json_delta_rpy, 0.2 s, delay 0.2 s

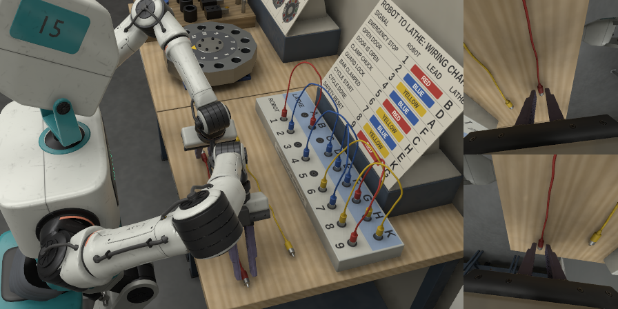R 382 -238 27, -1 -50 -87, 100 -1 -1, 24. L 385 151 28, 0 50 -87, -100 1 0, 23. Base. Camera 184 -823 973, 20 69 -69, 96 -28 0

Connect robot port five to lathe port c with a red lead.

{"right": {"position": {"x": 0.0, "y": 0.1, "z": -1.4}}, "left": {"position": {"x": 0.1, "y": 0.3, "z": -1.7}}}
